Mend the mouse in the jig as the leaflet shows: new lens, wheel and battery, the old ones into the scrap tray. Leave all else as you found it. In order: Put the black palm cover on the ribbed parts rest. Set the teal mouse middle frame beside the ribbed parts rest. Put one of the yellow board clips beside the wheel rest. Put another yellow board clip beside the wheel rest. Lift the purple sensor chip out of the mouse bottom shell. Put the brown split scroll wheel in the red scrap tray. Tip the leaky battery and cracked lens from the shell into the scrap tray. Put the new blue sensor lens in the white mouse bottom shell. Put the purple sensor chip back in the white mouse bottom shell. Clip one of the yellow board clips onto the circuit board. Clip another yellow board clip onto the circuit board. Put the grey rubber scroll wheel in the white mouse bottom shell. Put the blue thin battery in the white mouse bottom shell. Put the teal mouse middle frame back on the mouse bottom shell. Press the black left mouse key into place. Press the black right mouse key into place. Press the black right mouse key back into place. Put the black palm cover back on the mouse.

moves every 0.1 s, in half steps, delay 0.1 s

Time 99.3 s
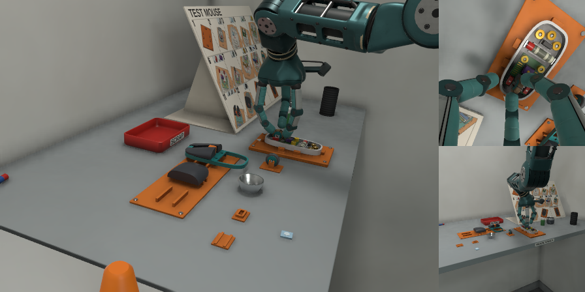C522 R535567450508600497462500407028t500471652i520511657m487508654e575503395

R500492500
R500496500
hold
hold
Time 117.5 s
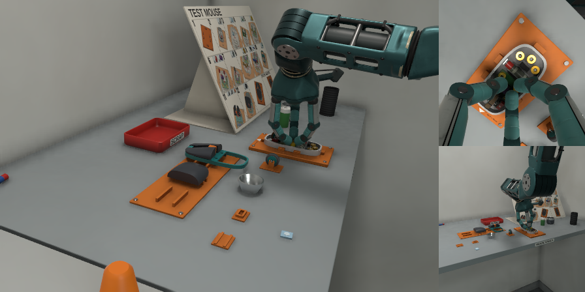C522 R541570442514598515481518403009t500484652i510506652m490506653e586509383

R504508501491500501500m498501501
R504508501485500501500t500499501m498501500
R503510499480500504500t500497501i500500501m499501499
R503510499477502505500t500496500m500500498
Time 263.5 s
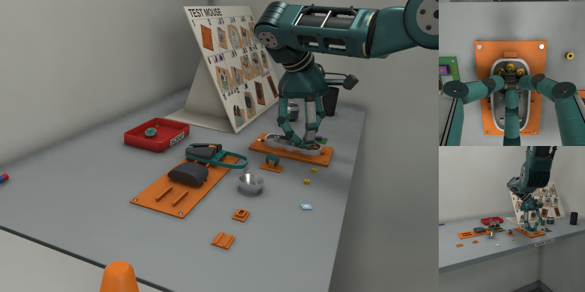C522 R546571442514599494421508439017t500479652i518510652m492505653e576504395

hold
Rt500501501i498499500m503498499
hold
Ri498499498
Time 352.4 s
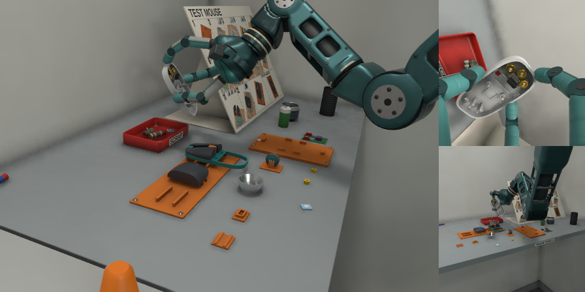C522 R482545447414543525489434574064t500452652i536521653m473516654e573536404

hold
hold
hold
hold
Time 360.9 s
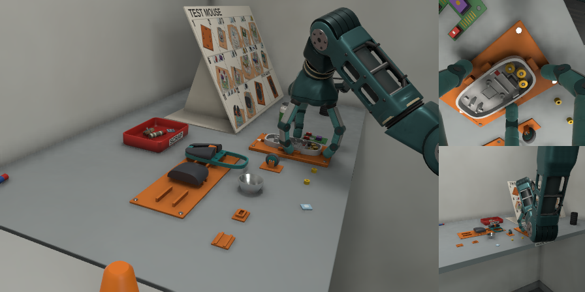C522 R547572440499600499500499400085t500435651i545526653m469518653e590548385

Ri497498500m503498501
Rt500505500m505497500
Rt500502500m507496500
Rm508496499
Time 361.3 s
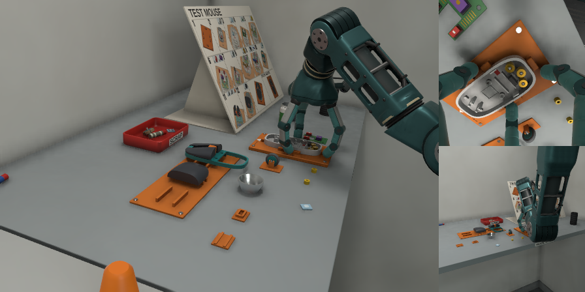C522 R547572439499600499500499400077t500443652i543525653m470517654e590548385

hold
Rm505497498
Rm503498498
R503500499m500500498
R501496496m498501498
R501490496m497502499
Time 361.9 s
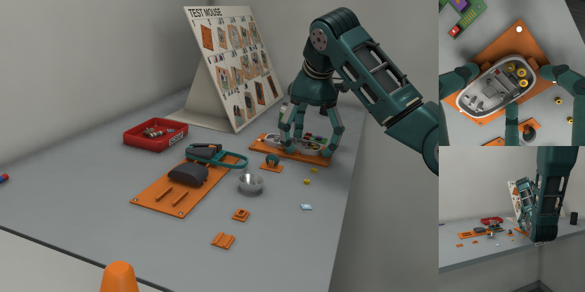C522 R546572439499600499500499400074t500444652i543525653m473516653e590548385

R501484498m496502500
R500478500m498501501
R498476499i501500500
R501474498
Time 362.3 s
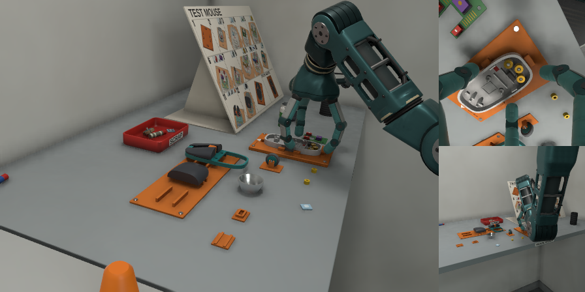C522 R547569439499600500500500400077t500444652i543525653m470517652e589547386

R501476496
R501486496
hold
R500498500
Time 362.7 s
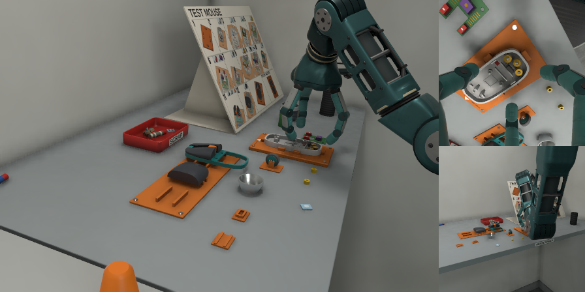C522 R547565438499600499500499400077t500444652i543525653m470517653e588547387

hold
hold
R500502500
Re504494495
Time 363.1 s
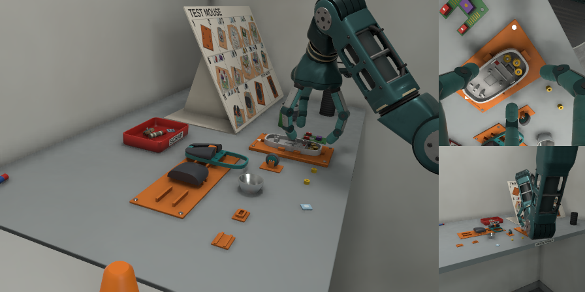C522 R547564438499600499500499400077t500444652i543525653m470517653e587547387

Re506488494
Re509484492
Re511480491
Re512476489
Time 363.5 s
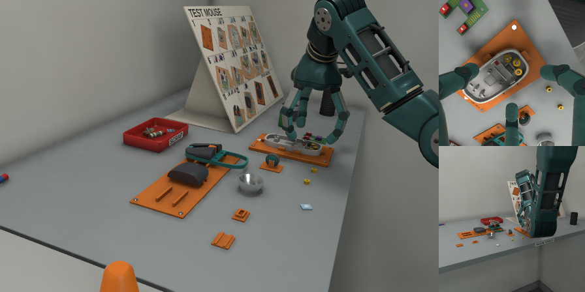C522 R547565438499600499500499400077t500444652i543525653m470517653e589544386

R500502500e515472488
Re515468486
Re515466486
Re515464486
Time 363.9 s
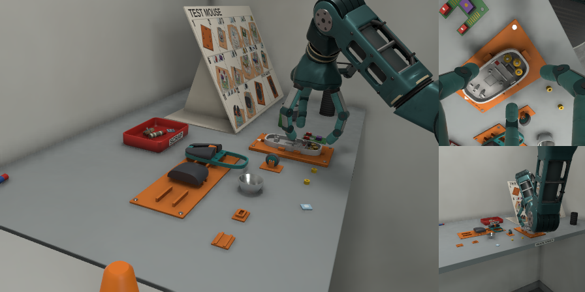C522 R547565438500600499500499400077t500444652i543525653m470517653e591538384

Re515462488
Re513462487
Re512462489
Re511462491
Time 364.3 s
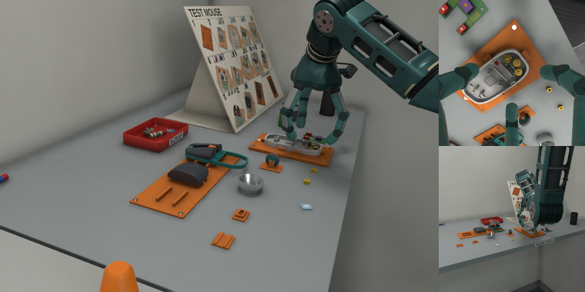C522 R547565438500600499500499400077t500444652i543525653m470517653e594530381

Re509462491
Re509462492
Re506462494
R500498500e506462494
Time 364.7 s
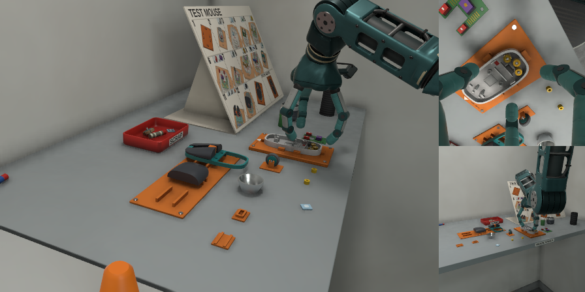C522 R547565438500600499500499400077t500444652i543525653m470517653e596522380

Re506466496
Re503472497
Re503478497
R500498500
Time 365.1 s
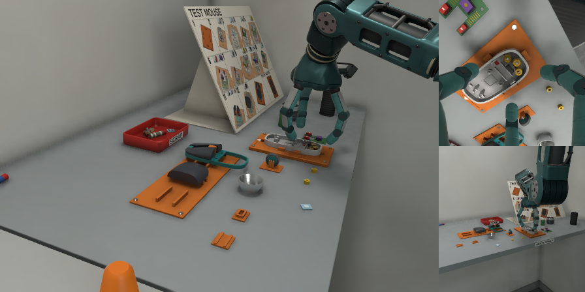C522 R547565438500600499500499400077t500444652i543525653m470517653e597514379

Re501488498
hold
hold
hold
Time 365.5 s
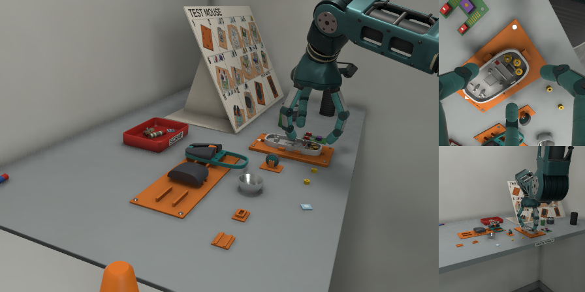C522 R547565438499600499500499400077t500444652i543525653m470517653e597511379

hold
R496496482500492500500t500503500i498499499m494504496
R494496462500486500500t500508500i493496496m498501489
R492496453500482500500t500513498i490494490m503498484
R490496453500482500500t500512495i490494488m507496488
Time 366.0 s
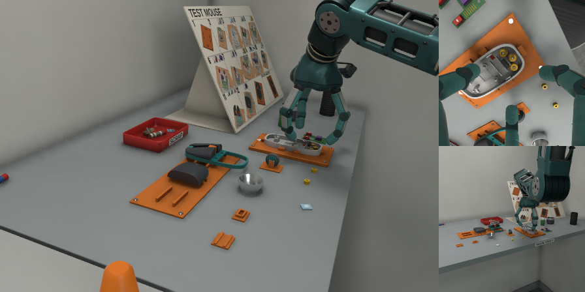C522 R546564434500600499505499400074t500447652i540523652m468519649e599512377

R489496452500482500500t500512491i489494488m508495494
R489498450500482500500t500511487i490494492m509495498
R491498451500484500500t500512489i491495496m505497499
R491498451500484500500t500509494m504498500
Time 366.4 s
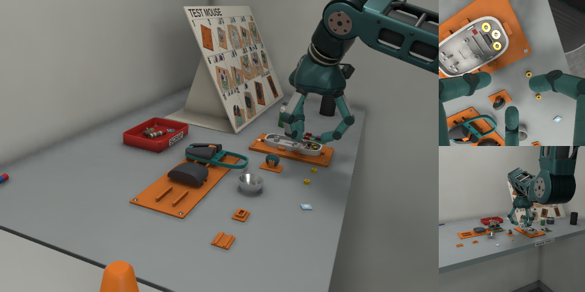C522 R544563424500600500519500402045t500464643i526515638m477513637e604512373

R492498449499482502500t500506498i495497500m502499500
R492502449497482501500t500505500
R492504449498482499500t500504500i498499500
R491506451500482500500t500502501
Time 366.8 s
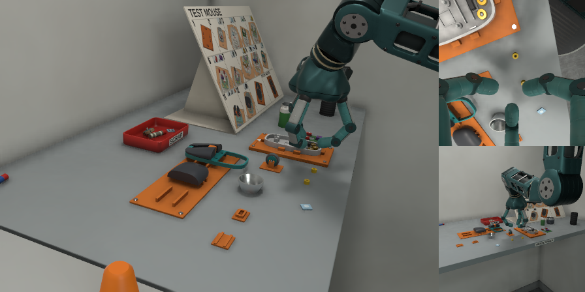C522 R542563413499600500531500405031t500474637i520511637m481511637e608512370

R490506453500482500500t500503500
R492508453497484501500
R494510454497484501500t500502499
R494510454500482500500
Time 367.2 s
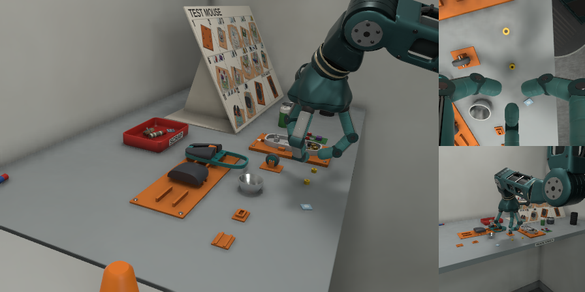C522 R540565402500600500544500410028t500477637i519511637m481511636e612512370

R495512458500482500500
R496514461498482499500
R495516465498486499500
R496518469499490502500
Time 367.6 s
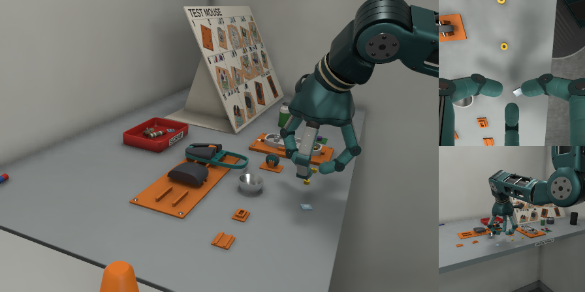C522 R539567393500600500556500417027t500478636i519511637m481511636e615512370

R496520473499494502500
R497520478
R497522484
R497522489
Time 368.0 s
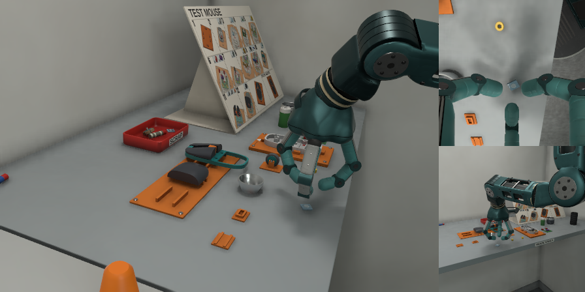C522 R538572387499600500560500420027t500478636i519511637m481511636e615512371

R498514493
hold
hold
R502504501
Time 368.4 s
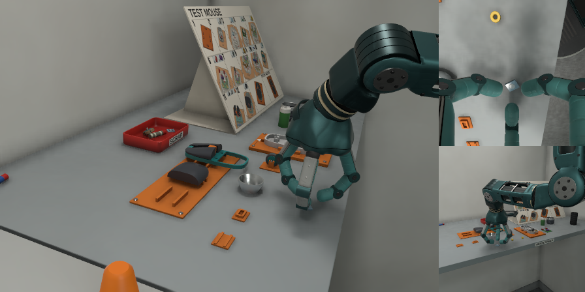C522 R538575385499600500560500420027t500478636i519511637m481511636e615512372

R504510501
R504512501
R502510501
R502508501
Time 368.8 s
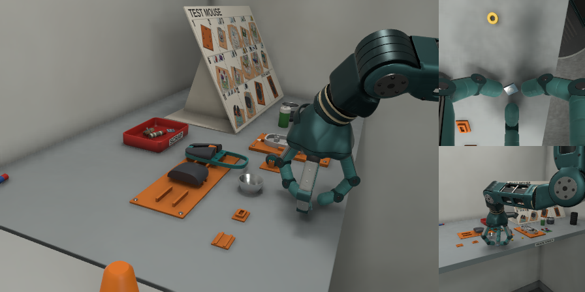C522 R538577385499600500560500420027t500478636i519511637m481511636e615512372

R500506500
R500506500
R500504500
hold
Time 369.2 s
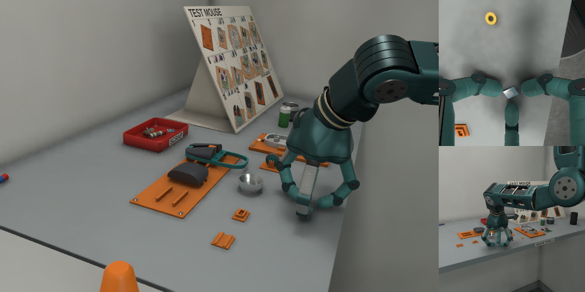C522 R539578385499600500560500420027t500478636i519511637m481511636e615512372

hold
Rt500505500i495497500m504497500
hold
Rm504497500
Rt500504500i495497500m504497500
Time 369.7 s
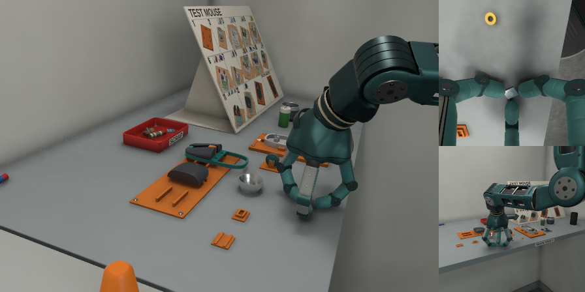C522 R539578385499600500560500420019t500483636i515509637m484509637e615512371

Ri495497500m504497500
Rt500504500i495497500m504497500
Rt500500499i499499499m501499499
Rt500502498i496498496m504498497
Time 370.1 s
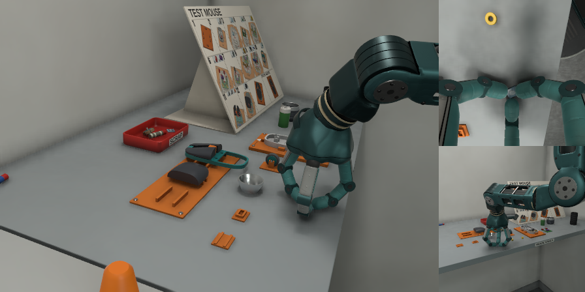C522 R539578385499600500560500420013t500485637i512507638m487507638e615512371

Rt500503497i495497495m505497495
Rm505497496
Rt500503498
hold
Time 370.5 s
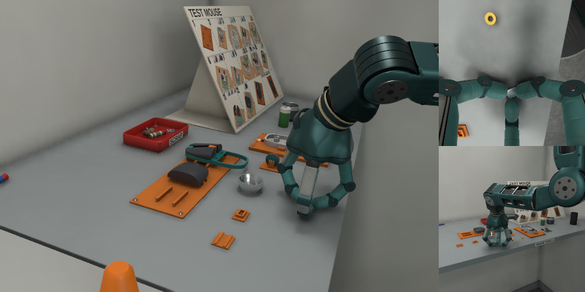C522 R539578385499600500560500420013t500485636i512507637m487507637e615512371

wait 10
R500498500
R500494500
R500490500
R500488500
R500484500
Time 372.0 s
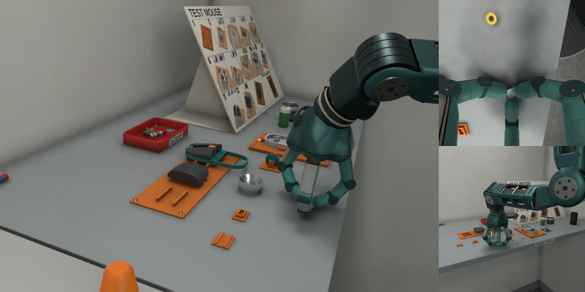C522 R539577385499600500560500420013t500485636i512507637m487507637e615512371

R500484500
R500490500
R500496500
hold
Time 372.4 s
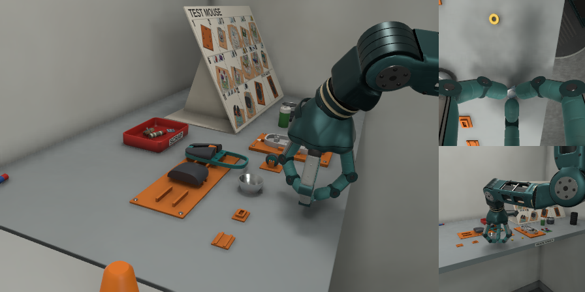C522 R539574385499600500560500420013t500485636i512507637m487507637e615512371

hold
R501488511
R503476522500504500500
R506472532500508500500
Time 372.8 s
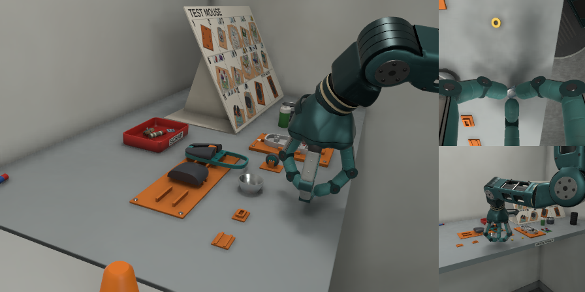C522 R539572387499600500559500420013t500485636i512507637m487507637e615512371

R506474538500510500500
R503476543501512498500
R498478546501512498500
R499482548500512500500
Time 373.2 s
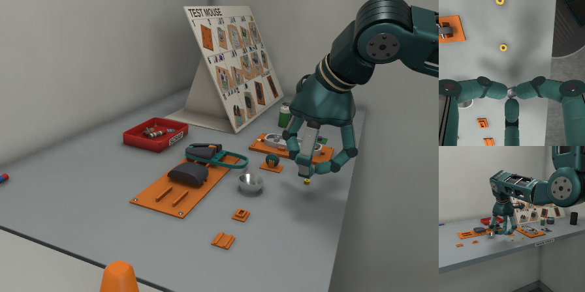C522 R540567395500600500553500415013t500485636i512507637m487507637e615512370

R499484552500512500500
R499486554500512500500
R500488557502512501500
R502492558503512499500
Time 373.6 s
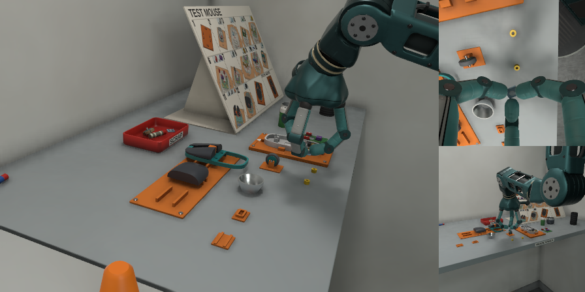C522 R539563407499600499545499410013t500485636i512507637m487507637e610512370

R500494557501512498500
R500496557500512500500
R500498557502514501500
R501502553502514501500
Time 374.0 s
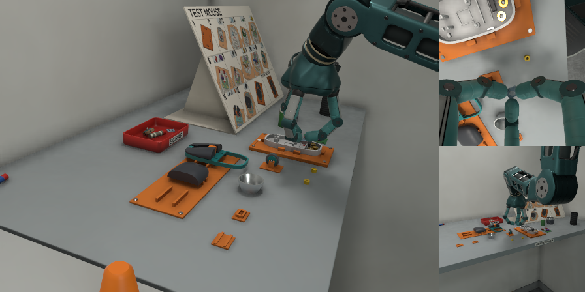C522 R539562419500600499536499407013t500485636i512507637m487507637e605512372

R501504549502512501500
R502506545501512498500
R503506543501512498500
R501508540502512501500
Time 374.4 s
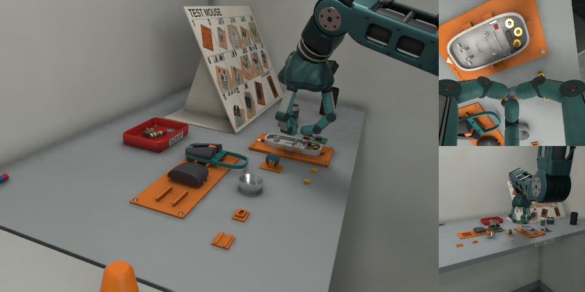C522 R540563430500600499527499404013t500485636i512507637m487507637e599512376

R502510539502512501500
R501510536500512500500
R502512532500512500500
R499512527502508501500
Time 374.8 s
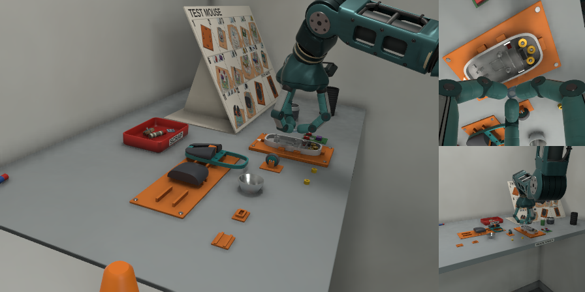C522 R540566438500600499518499402013t500485636i512507637m487507637e595511380

R501514523500504500500
R502514520500502500500
R501516515
R501516511
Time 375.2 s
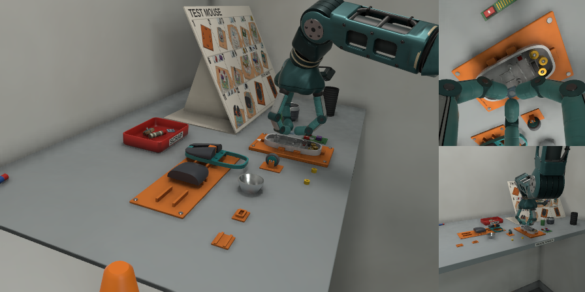C522 R540569443500600499515499401013t500485636i512507637m487507637e593511383

R499516508t500502499m505496496
R500516506
R499514502
R500508500
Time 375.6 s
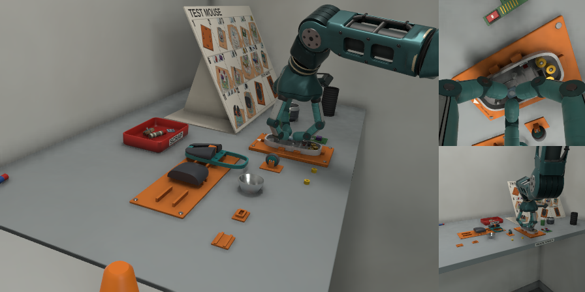C522 R540572445500600499515499401013t500485636i512507637m487507637e592510384

hold
hold
R500504500
R499506502
R499506502
